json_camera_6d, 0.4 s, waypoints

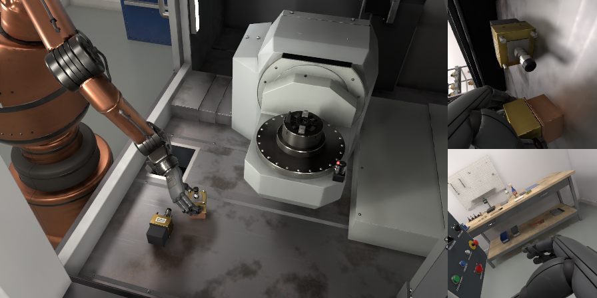R -790 -114 741, 69 67 -27, -72 60 -35, 81, tips 13 -10 103, 18 89 104, 3 90 105, -11 90 102. L -77 148 1101, 73 49 48, 2 -71 70, 45, tips 14 -15 104, 17 -72 105, 3 -72 105, -10 -72 102. Camera 917, 0 -71 -70
{"right": {"position": [-0.790, -0.114, 0.741], "rotation": [0.074, -0.441, -0.895, -0.717, 0.600, -0.355], "gripper": 0.081, "thumb": [0.013, -0.010, 0.103], "index": [0.018, 0.089, 0.104], "middle": [0.003, 0.090, 0.105], "ring": [-0.011, 0.090, 0.102]}, "left": {"position": [-0.077, 0.148, 1.101], "rotation": [-0.683, 0.506, 0.526, 0.016, -0.710, 0.704], "gripper": 0.045, "thumb": [0.014, -0.015, 0.104], "index": [0.017, -0.072, 0.105], "middle": [0.003, -0.072, 0.105], "ring": [-0.010, -0.072, 0.102]}}

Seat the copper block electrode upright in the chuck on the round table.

{"right": {"position": [-0.791, -0.115, 0.741], "rotation": [0.073, -0.442, -0.894, -0.717, 0.600, -0.355], "gripper": 0.081, "thumb": [0.013, -0.010, 0.103], "index": [0.018, 0.089, 0.104], "middle": [0.003, 0.090, 0.105], "ring": [-0.011, 0.090, 0.102]}, "left": {"position": [-0.074, 0.141, 1.095], "rotation": [-0.853, 0.403, 0.330, -0.055, -0.699, 0.713], "gripper": 0.030, "thumb": [0.014, -0.048, 0.093], "index": [0.017, -0.053, 0.103], "middle": [0.003, -0.060, 0.103], "ring": [-0.010, -0.066, 0.101]}}
